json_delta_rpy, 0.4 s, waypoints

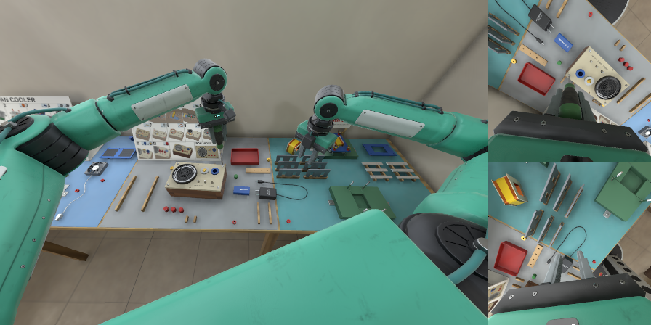R 424 -373 188, -1 0 -100, -94 -34 0, 30. L 579 -97 233, 0 1 -100, -8 100 1, 29. Base. Head -20 49. Camera 129 -29 615, 62 -23 -75, -34 -94 0

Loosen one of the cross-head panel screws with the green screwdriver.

{"right": {"position": {"x": -0.2, "y": -0.1, "z": -0.4}}, "left": {"position": {"x": 0.5, "y": 0.2, "z": -1.3}, "rotation": {"roll": 0.0, "pitch": 0.3, "yaw": -35.4}, "grip": 0.00}, "base": {"forward": 0.0, "left": -0.3, "turn_left": 0.0}, "head": {"pan": -0.1, "tilt": 0.0}}
